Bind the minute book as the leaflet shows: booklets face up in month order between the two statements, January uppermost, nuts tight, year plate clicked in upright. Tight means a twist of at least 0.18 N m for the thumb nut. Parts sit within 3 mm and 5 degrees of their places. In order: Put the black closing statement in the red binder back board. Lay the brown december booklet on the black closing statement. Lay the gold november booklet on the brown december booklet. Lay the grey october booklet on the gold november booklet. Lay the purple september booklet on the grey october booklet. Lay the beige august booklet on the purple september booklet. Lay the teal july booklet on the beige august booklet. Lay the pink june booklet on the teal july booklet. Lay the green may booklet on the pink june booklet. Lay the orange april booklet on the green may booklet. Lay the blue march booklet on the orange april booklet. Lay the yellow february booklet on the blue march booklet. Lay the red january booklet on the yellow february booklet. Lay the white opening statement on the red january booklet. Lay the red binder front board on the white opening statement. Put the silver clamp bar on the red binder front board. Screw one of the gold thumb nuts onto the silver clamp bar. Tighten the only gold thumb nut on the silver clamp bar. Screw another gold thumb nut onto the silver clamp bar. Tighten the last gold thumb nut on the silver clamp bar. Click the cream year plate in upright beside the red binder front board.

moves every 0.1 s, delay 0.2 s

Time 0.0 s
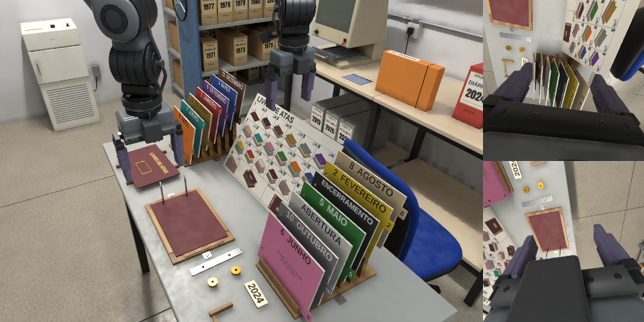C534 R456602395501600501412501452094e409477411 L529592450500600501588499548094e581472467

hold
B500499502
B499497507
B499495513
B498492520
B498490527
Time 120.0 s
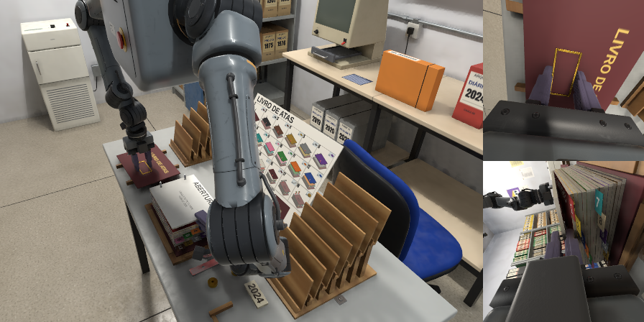C534 R471667430440512579505599489011e500591342 L411688516500600501584499554036e376565565

R507499489
R503499496
hold
hold
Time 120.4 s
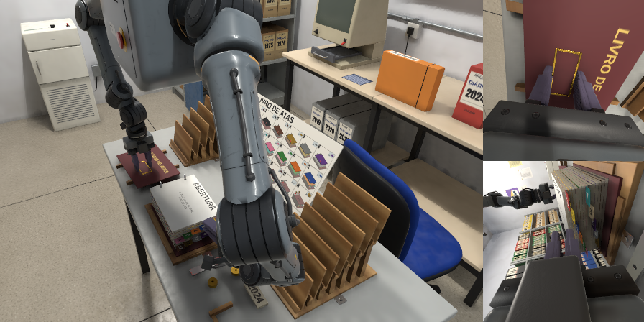C534 R477667423440512579506599489011e504587340 L411688516500600501584499554036e376565565

R500498500 L500499500
R500493500e499492499 L500494500e501494500
R500487500e500485500 L500486500e501486500
R500481500e500479499 L500480500e500480500
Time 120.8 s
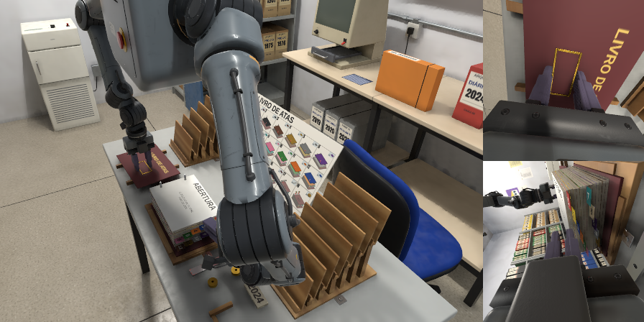C534 R477666423440512579506599489011e504587340 L411687516500600501584499555036e376565565

R500476500e499476496 L500475500e500477502
R500477500e498477496 L500476500e501478502
R500482500e499480499 L500481500e501481500
R500482500500500500500e500481500 L500482500e500482499
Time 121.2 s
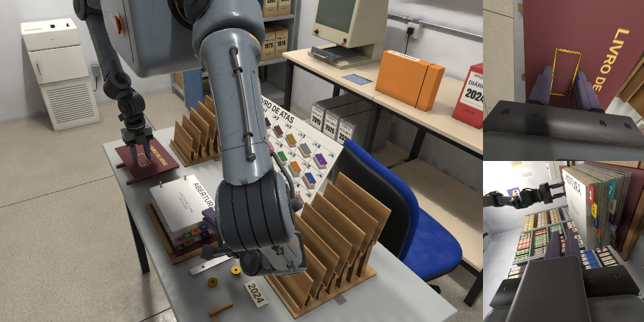C534 R477657423440512579506599489011e504579339 L411678516500600501584499555036e376557566

R500481500e500480500 L500481500e500481500
R500481500e500480500 L500480500e500481500
R500482500e500481500 L500481500e500481500
R500481500e499481500 L500481500e500481500
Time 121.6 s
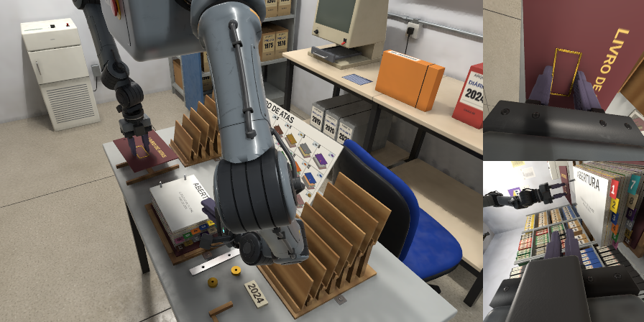C534 R477649423440513579506599489011e504570338 L411669516500600501584499555036e376549566

R500481500e499480500 L500481500e500481499
R500481500e500480500 L500481500e500481499
R500483500e500482501 L500483500e500482499
R500488500e501485504 L500487500e500485497
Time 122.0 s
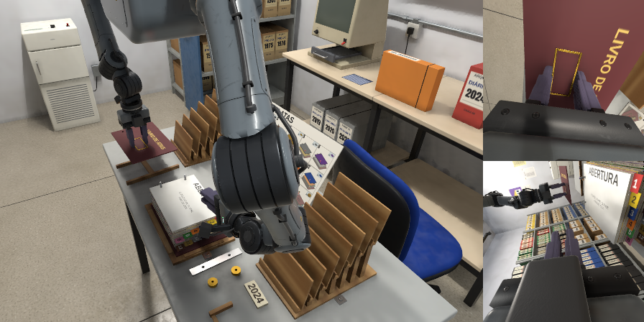C534 R477640423440513579506599489011e504561338 L411661516500600501584499555036e376540566

R500494500 Le499492497
L500498501
L500499500
hold
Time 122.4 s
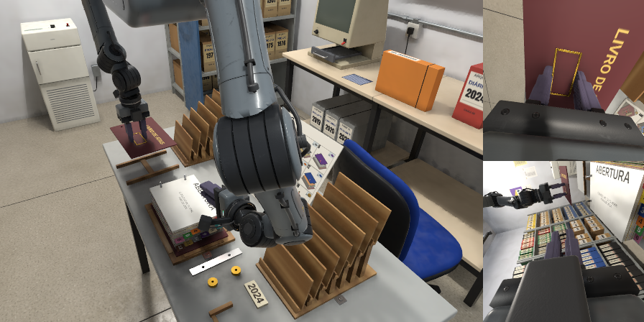C534 R477636423440513579506599489011e504555340 L411657516500600501584499555036e376534565

hold
R500500499497500498500 L503495495501500501500
R500500498494501496500 L508492489503500501500
R501499495489501493500 L518494474503501501500
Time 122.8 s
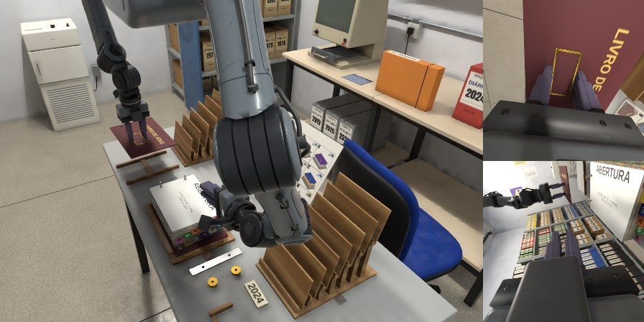C534 R477636423440513579506599488011e504556340 L411657516500600501584499554036e376534565

R502498492484501489531 L526497462503501501500
R503497489480501486500 L531500454502501501500
R502497488477502484500 L531503450501502501500
R503502488475502482500 L531505450502502501500
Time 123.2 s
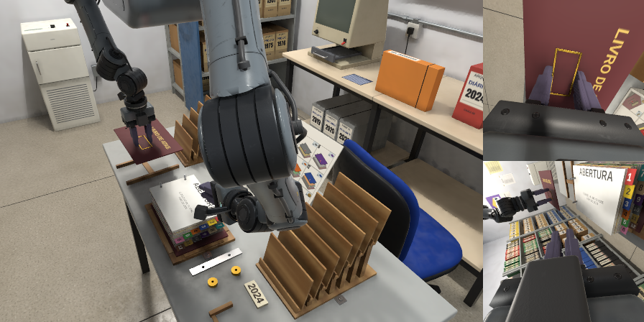C534 R477635421444536575519593469011e501547333 L420654503498600505584499554036e373543556

R503509487475502482500 L531505449502502501500
R503520486475502483500 L531504450501502501500
R503531486474502483500e482509502 L530504452501502501500
R503542486474502482500e476523509 L529504453502502501500
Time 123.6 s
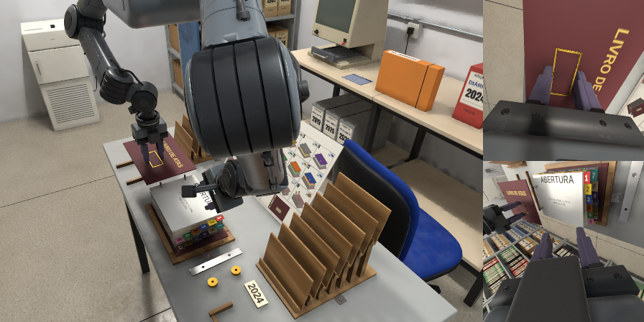C534 R478638415460573555538568438042e500532325 L433657481497600507586499551036e380564533

R504550485475501482500e465532516 L529503452502502500500e525515433
R503552484476501484500e459536522 L530503451e514499420
R501549485478501486500e463536526 L529504452501501501500e514490419
R502543488483501488500e475532526 L527508460502501501500e517488434
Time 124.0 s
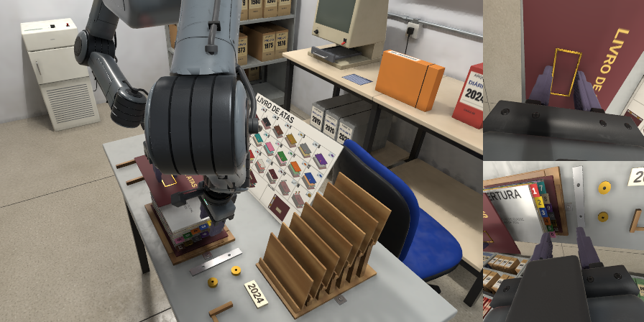C534 R480658409484596523549528418042e489541329 L446658459497600509588499548036e394576507

R502536492488500492500 L521512469e518491456
R501526496493500496500 L511513483
R500516500498500498500 L503512495
R500508500 L500508501
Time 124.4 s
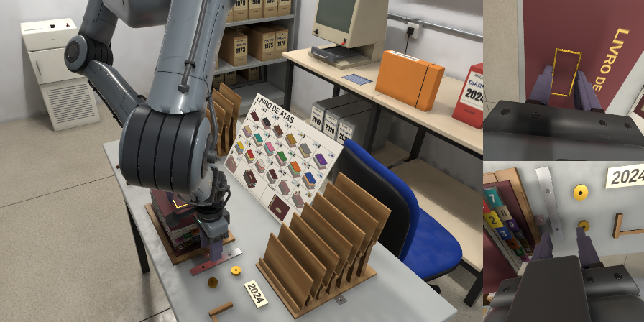C534 R480675404498600500550502414042e477555340 L456663443495599511588499547036e401572479

R501503499 L500504501
hold
hold
hold
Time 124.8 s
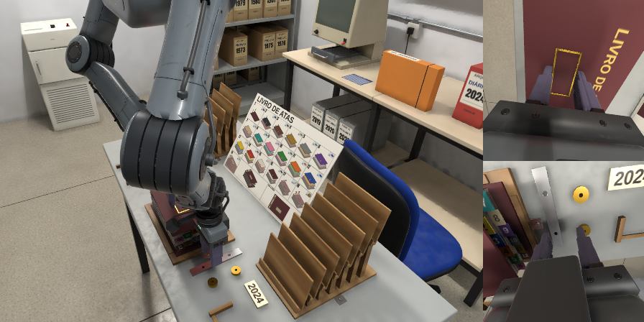C534 R481678404499600500550500414042e477558342 L457666443496599511588499547036e402573478

L500500501501499501500
L499501502
L499502501
L498503501499500500500
L499503500498500499500
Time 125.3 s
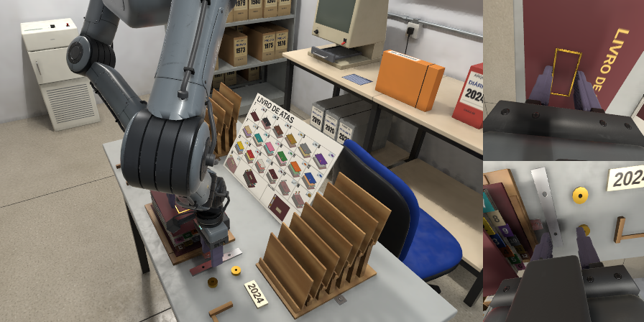C534 R481678404499600500550500414042e477557342 L456666444495599512588499548036e403573478

L500502500497500498500
L500502500
L499502500498500499500
hold
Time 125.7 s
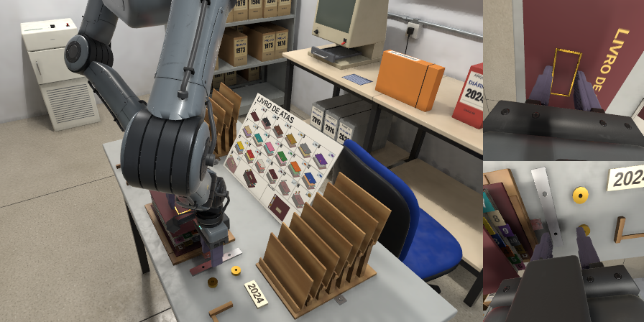C534 R481678404499600500550500414042e477557342 L456668444496600509588499548036e401573479

hold
L500502500496500498500
L499503500493500497500
L499504501494501497500
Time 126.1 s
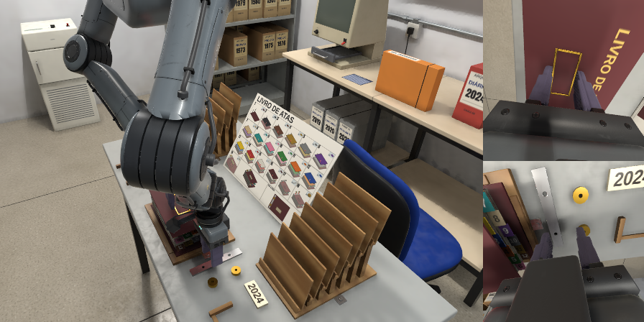C534 R481678404499600500550500414042e477557342 L456668444497600507587499548036e400572480

L499505501496501499500
R500500499
L499506501498500500500
R500500500
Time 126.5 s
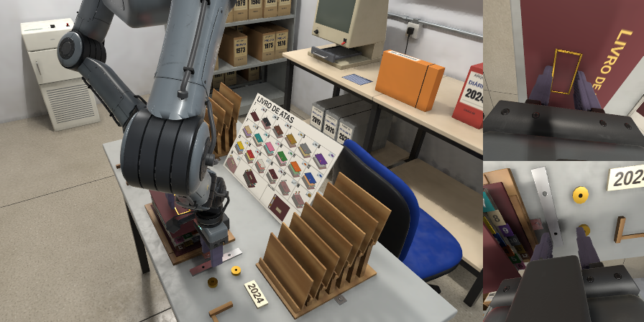C534 R481678404499600500550500414042e477557342 L456668443501600501587499549036e395571483

L500506501498500500500
hold
hold
hold
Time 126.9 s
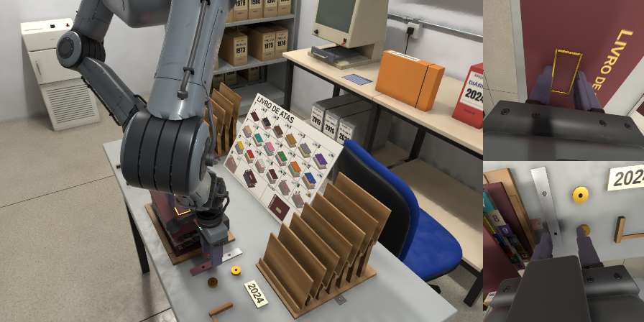C534 R481679404499600500550500414042e477558342 L456668443501600500587499549036e395571484

L499503502
L499500502498501500500
L500499501499501500500
L501499500
hold
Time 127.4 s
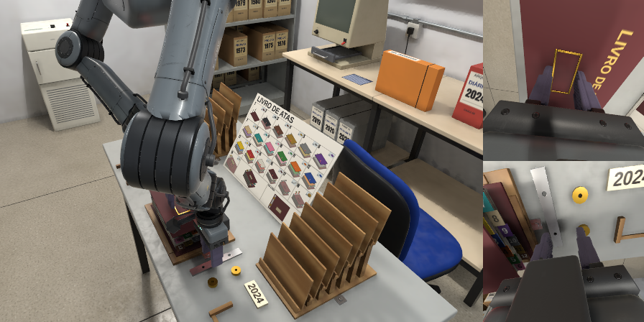C534 R481679404499600500550500414042e477558342 L456667444502600498588499548036e394571484

hold
hold
L502499500
L503499499501499500500
L502500499500499499500
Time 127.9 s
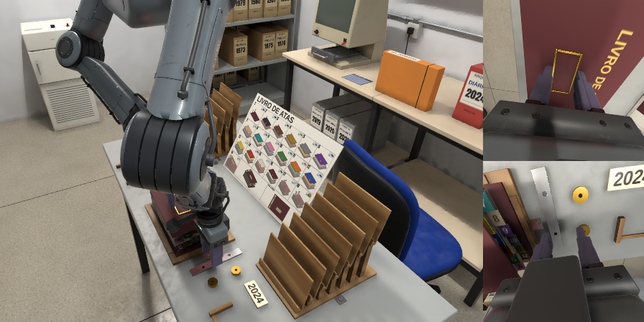C534 R481678404499600500550500414042e477557342 L456667444501600498588500548036e394571484

L500501500
L499501501499500499500
L501501500
L501501500498500499500
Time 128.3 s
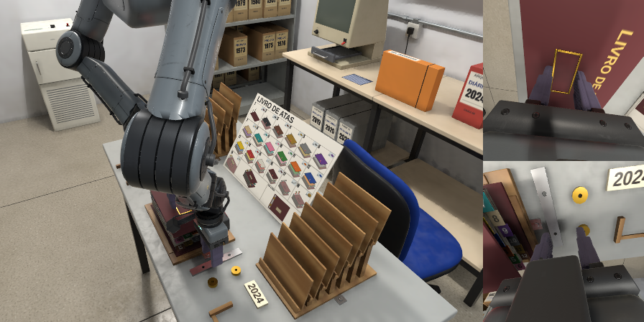C534 R481678404499600500550500414042e477557342 L457667443502600498587499549036e394571484

L500501500
hold
hold
L500501499498500499500
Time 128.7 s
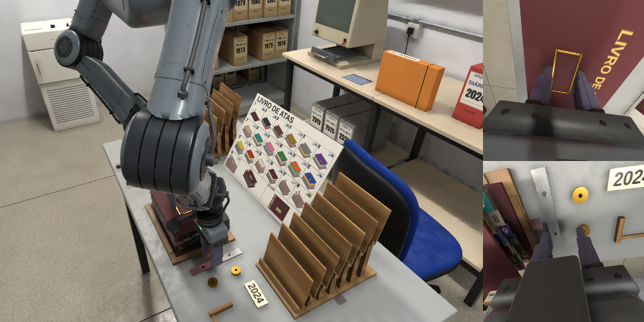C534 R481678404499600500550500414042e477557342 L457668443503600496587499549036e393571485

L500501499496500498500
L499501499
L500501500498500499500
L500501500498500499500
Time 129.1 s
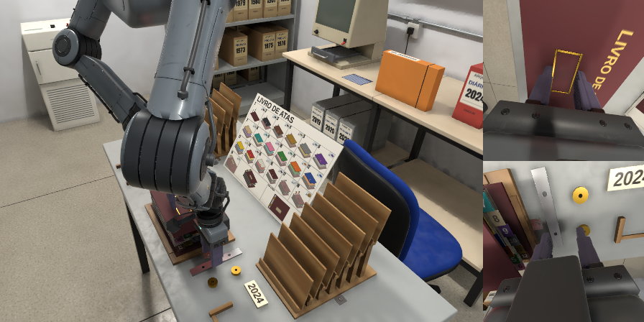C534 R481678404499600500550500414042e477557342 L457668443505600493587499549036e391570486

L500501501498500499500
hold
L501500500500500499500
hold
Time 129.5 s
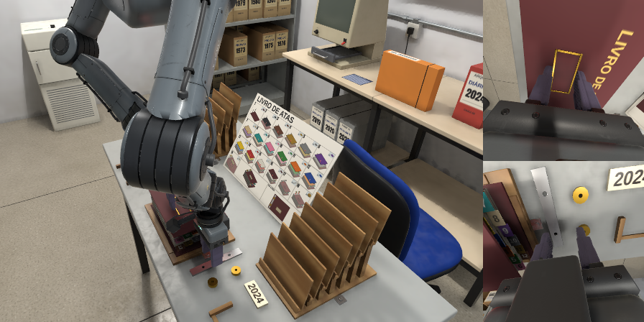C534 R481678404499600500550500414042e477557342 L457669443506599490587500549036e389569487

hold
hold
R500494500 L500500500499501500515
R500485500 L500501500499501500505
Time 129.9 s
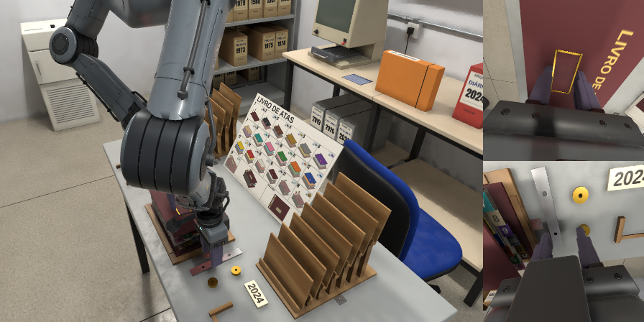C534 R481678404499600500550500414042e477557342 L457669443507599490587499549036e389569487

R497472500 L500501500499500499500
R492464502 L500499500
R487478503 L498491500
R486501504 L497483503
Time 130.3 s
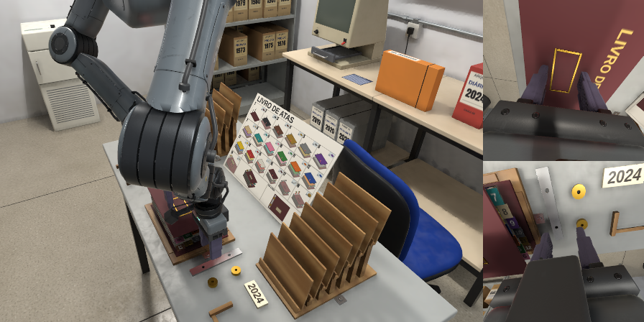C534 R480669404499600500550500414042e477554339 L457669443507599488588499548051e389569487

R489525506 L489477519
R494538505 L479475537
R496531504 L471481548
R498518501 L467489550
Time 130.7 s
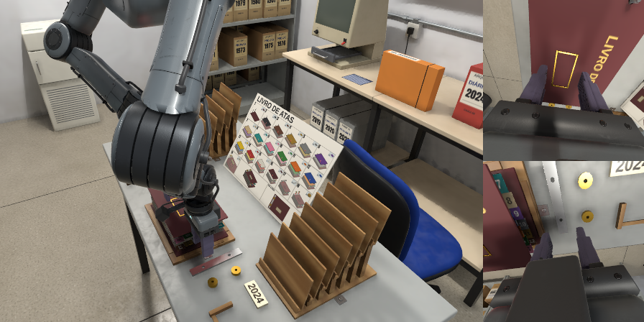C534 R475673405499600500550500414042e475554340 L454661448507599488588499548047e384567491

R499508499 L465494550e465469537
R500503500 L462497551e470468547
R500501500 L460498551e483472570
L461497552e497473588
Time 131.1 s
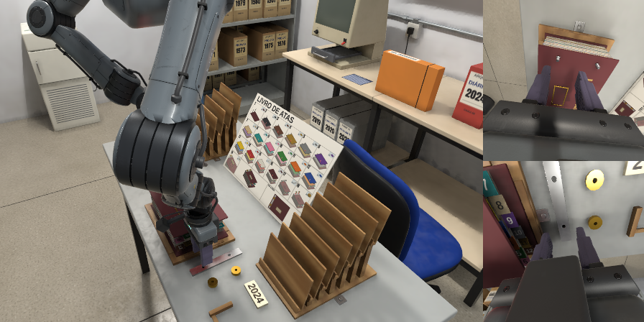C534 R474680406499600500550500414042e473559345 L439656470507599488588499548041e369556508

L462496551e508471587
L462497549e514468577
L461497548e517465566
L461498548e520465556
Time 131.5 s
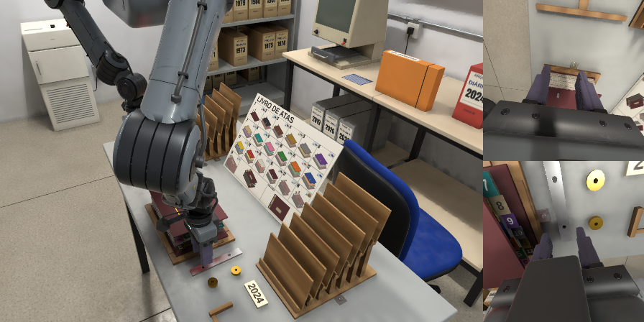C534 R474681406499600500550501414042e473559345 L422655493508599489588499548041e366544542

L465499545e521470544
L471500539e519476533
L480500526
L488501515
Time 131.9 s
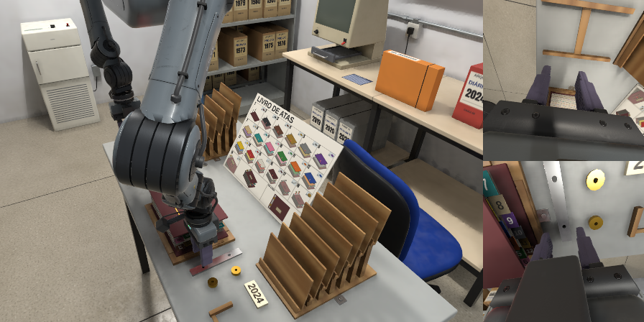C534 R474681406499600500550501414042e473559345 L407654513507599488588499548041e375529567

L494501505
hold
hold
R500504499
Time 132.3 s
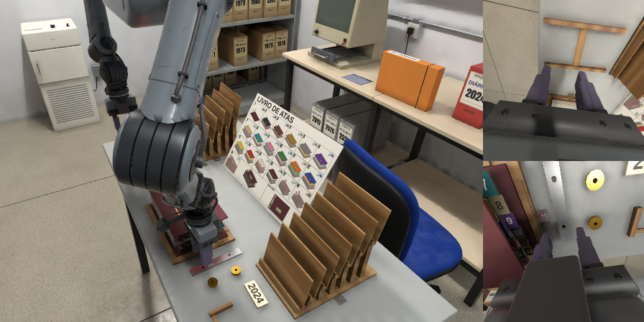C534 R474681406499600500550500414042e473559345 L402654519507599488588499548041e378524572

R500510499
R501518498
R501523497
R500519498
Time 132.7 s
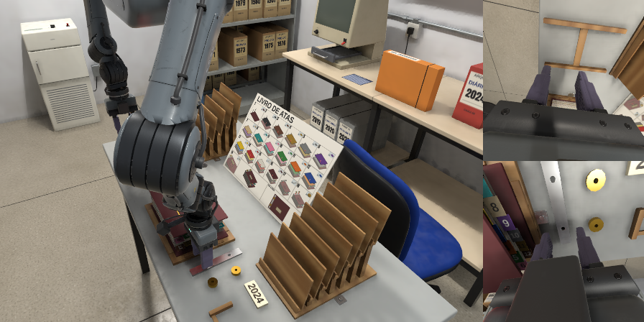C534 R474684406499600500550500414042e473560346 L402654519507599488588499548041e378524572

R500512499
R499505499
hold
R500500500
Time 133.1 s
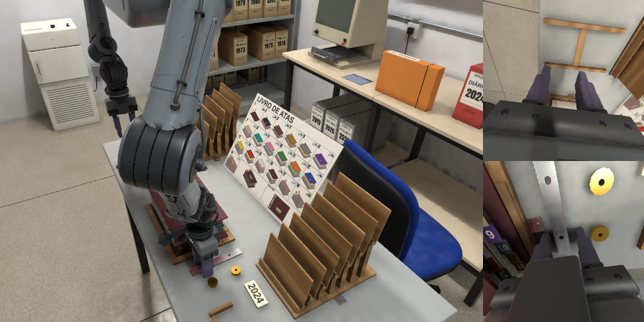C534 R474691405499600500550500414042e472564350 L402654519507599488588499548041e378524572

R500500500500500500460
R501501500500500500460
R501501500500500500460
R501501500500500500461
hold
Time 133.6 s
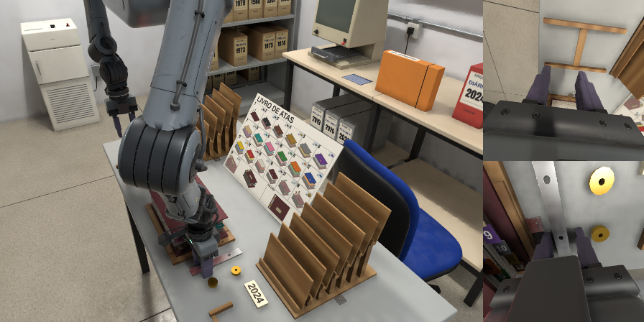C534 R474691405499600500550500414032e472564350 L402654519507599488588499548041e378524572

hold
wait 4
R500492500
R501481501
R500466501e505484481
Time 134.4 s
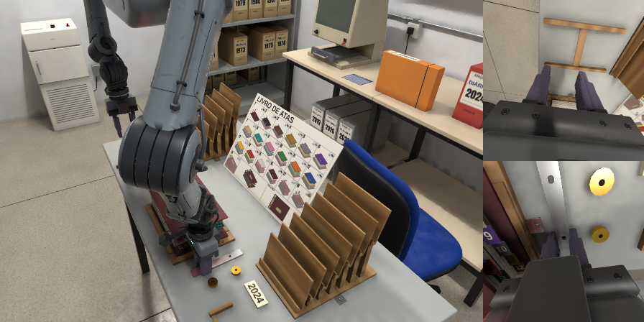C534 R474691405499600500550501414021e473564351 L402654519507599488588499548041e378524572

R499453502500501500500e507479476
R498445503
R495445507
R487453519
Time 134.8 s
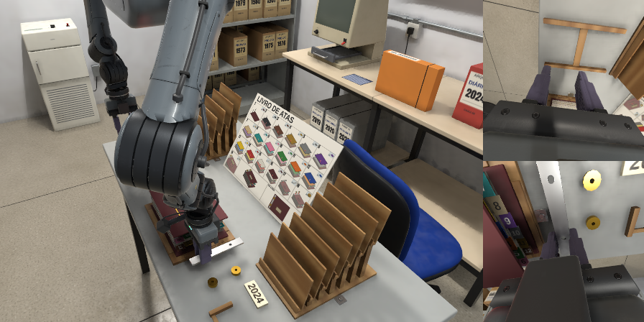C534 R475677405499600500550500413021e474558343 L402654519507599488588499548041e378524572

R478464533500501500500
R471481545
R467495551
R467500553
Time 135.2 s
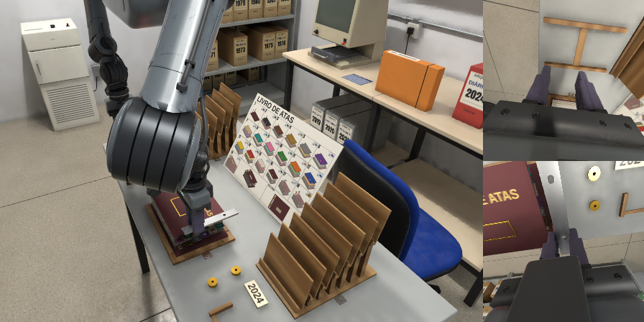C534 R470657413498600500549501413021e473554340 L402654519507599488588499548041e378525572

R467501553500501499500
R469501552
R469500552e476516554
R471500552e479511553
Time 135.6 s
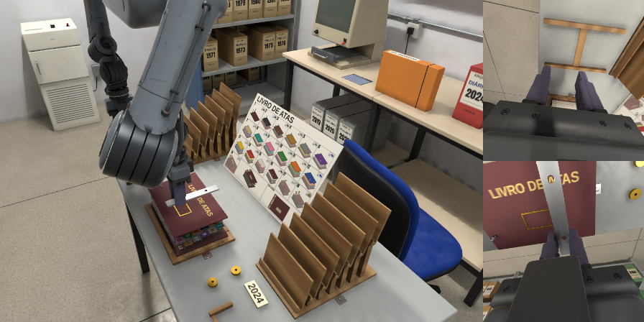C534 R456656436499600500548501412021e461568361 L402654519507599488588499548041e378525572

R473502551e480506551
R477510542e485503542
R482517531
R491519515
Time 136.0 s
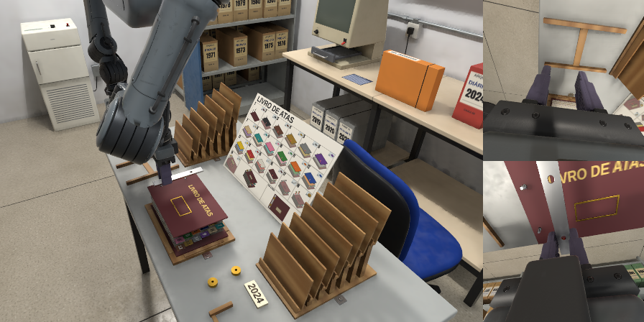C534 R443656459499600500548500412021e451573386 L402654519507599488588499548041e378524572

R496515503501501501500
R499509497
hold
hold
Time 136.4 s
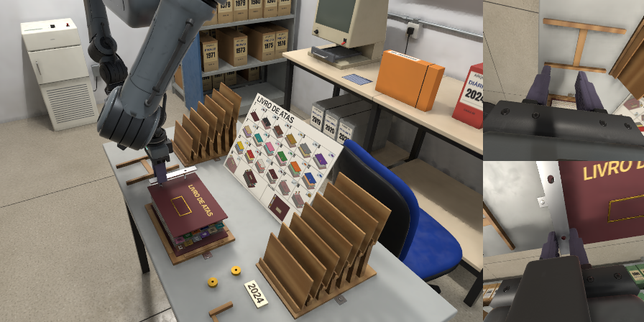C534 R438664467499600500547500412021e448573395 L402654519507599488588499548041e378524572

hold
hold
R499500500500499499500
R499501500
R499504500500499500500
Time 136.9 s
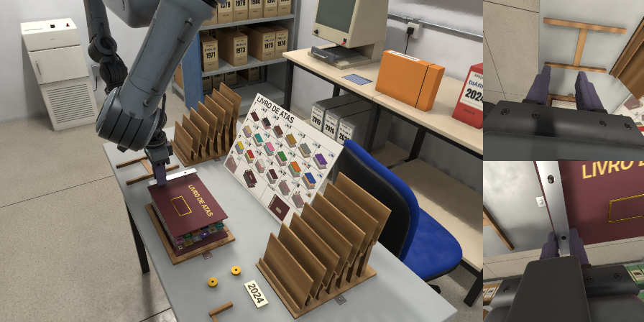C534 R438665467498600500547501412021e448573394 L402654519507599488588499548041e378524572

R500507500
R500505500
R500502500
hold
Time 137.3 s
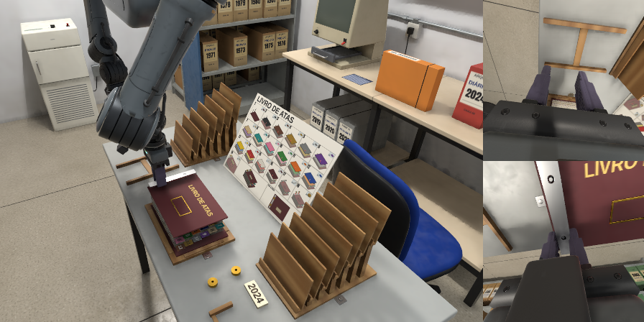C534 R437666466499600500548501413021e448573395 L402654519507599488588499548041e378524572

hold
hold
R500502500
R500505500
R500505500
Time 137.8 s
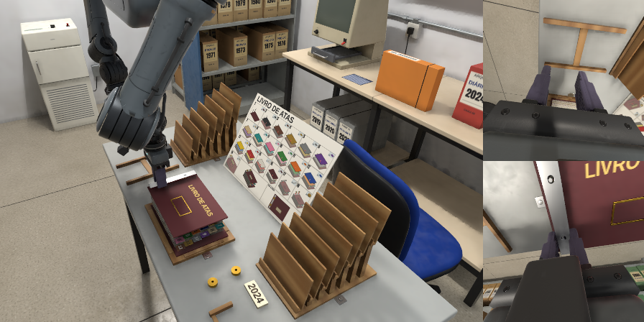C534 R437667467499600500548501412021e448573395 L402654519507599488588499548041e378524572

R500504500500501500500
hold
hold
hold
